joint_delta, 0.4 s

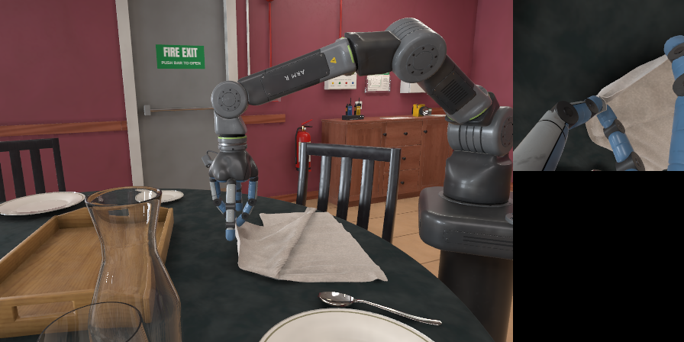R joints -58 53 -38 66 -148 -71 0, 511 371 89, 0 1 -100, -93 -36 0, 0, tips 0 -6 148, 90 0 145, 1 7 148, -89 0 145. Camera 172 1019 347, 39 -90 -21, -92 -40 -2

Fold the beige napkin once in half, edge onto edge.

R363350437662457497615500t500518489i500500500m500477486r500500500
